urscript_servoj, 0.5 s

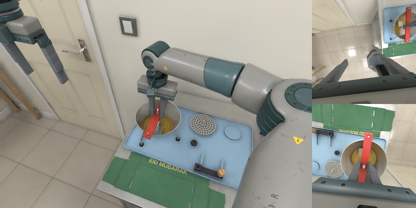R joints 104 18 -100 91 -77 85 73, 617 -28 147, -1 0 -100, 2 100 0, 28. L joints 113 51 -75 108 116 -115 65, 495 297 354, 0 0 -100, 0 -100 0, 128. Torso joints 680. Base. Camera 223 -172 666, 63 24 -74, 34 -94 -2
servoj([1.8159, 0.3056, -1.7383, 1.5867, -1.3357, 1.4780, 1.2658]) # right
rq_move(200) # right
servoj([1.9725, 0.8936, -1.3112, 1.8883, 2.0254, -2.0116, 1.1323]) # left
rq_move(0) # left
set_torso([0.680])
set_base([0.000, 0.000, 0.0000])

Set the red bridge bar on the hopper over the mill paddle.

servoj([1.8122, 0.3061, -1.7425, 1.5943, -1.3476, 1.4702, 1.2728]) # right
rq_move(164) # right
set_base([0.000, 0.000, -0.0001])
